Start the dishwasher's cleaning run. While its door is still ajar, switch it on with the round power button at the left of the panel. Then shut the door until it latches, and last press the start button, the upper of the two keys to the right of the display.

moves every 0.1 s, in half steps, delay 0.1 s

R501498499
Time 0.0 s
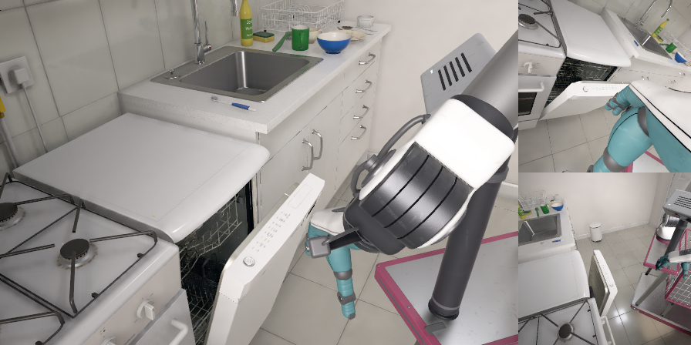C533 R522607347500600500474500597096t515488623i521606624m504606625r487607622e603507363

Rt507504501i500503499m500501500
Rt537527501i501509496m500509499r500504499
Rt558557487i503525486m500522495r499513495
Rt550581467i505530479m500538483r497528485
Rt509587453i504527478m500535479r496531480
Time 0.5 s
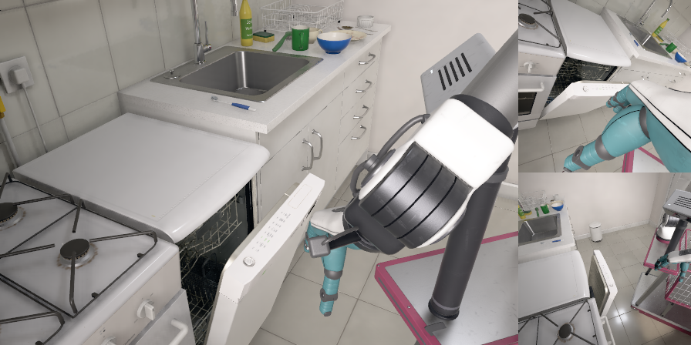C533 R522607347500600500474500597088t553513623i522615620m504617624r487612620e603507363

Rt485560464i503516485r496521484
Rt480530482i501505495
Rt488509496i499499501m501500500
Rt495494506i493474520m500478515r500489509
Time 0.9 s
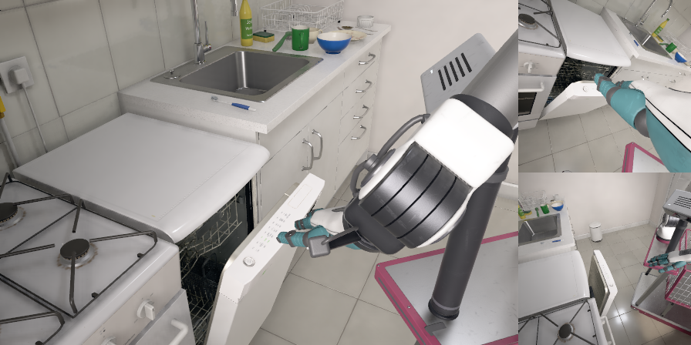C533 R522607347500600500474500597033t563599577i526641600m504651604r483642601e603507363

Rt492479512i491442527m500424517r502450521
Rt483465510i493421519m501400482r506410500
Rt471457500i497439506m502423454r507415460
Rt473466493i500467497m502468456r505452447
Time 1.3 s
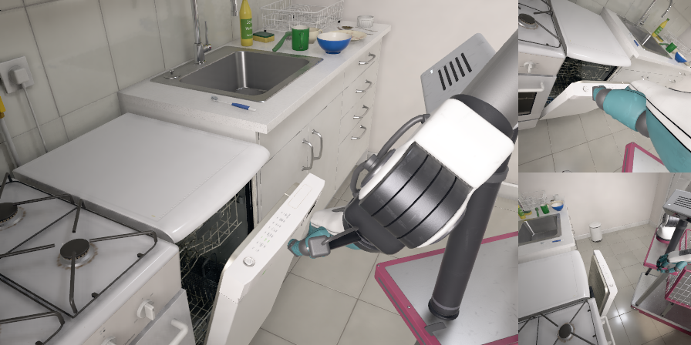C533 R522607347500600500474500597000t550581588i517585628m504575619r485588620e603507363

Rt483478495
Rt491490497
Rt496495498i500496499m500500498r500500497
Ri500496499e506500491
